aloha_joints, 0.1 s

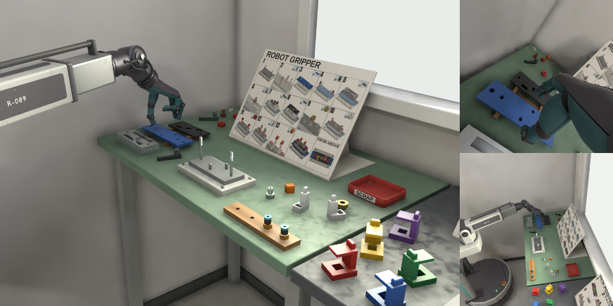R joints -2 93 115 -12 -58 21, 754 9 71, 0 0 -100, 96 -26 0, 71, tips 15 5 122, 23 91 123, 6 91 123, -9 31 78, -19 32 71. Torso joints 530. Base. Camera -281 -968 529, 76 53 -38, 58 -82 0
[-0.040, 1.624, 0.115, -0.216, -1.015, 0.363, 0.76, 0.015, 0.005, 0.122, 0.023, 0.091, 0.123, 0.006, 0.091, 0.123, -0.009, 0.031, 0.078, -0.019, 0.032, 0.071, 0.530, 0.000, 0.000, 0.000]

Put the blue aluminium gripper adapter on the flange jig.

[-0.039, 1.606, 0.114, -0.219, -0.997, 0.368, 0.75, 0.015, 0.004, 0.122, 0.024, 0.090, 0.123, 0.006, 0.091, 0.123, -0.009, 0.031, 0.078, -0.018, 0.032, 0.070, 0.530, 0.000, 0.000, 0.000]
